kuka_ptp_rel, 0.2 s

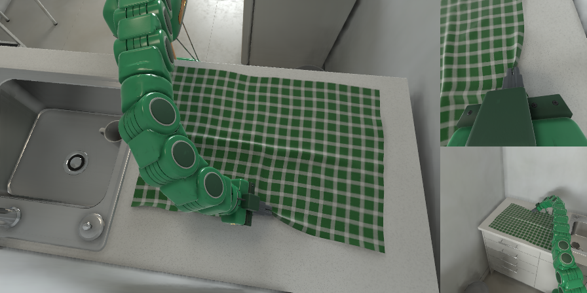R joints 54 26 10 3 38 26 -79, 562 -775 930, 69 -1 -72, -1 -100 1, 2. Camera 491 -854 1564, -9 34 -93, 99 13 -5

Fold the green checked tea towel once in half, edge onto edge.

GRIP(1.8)
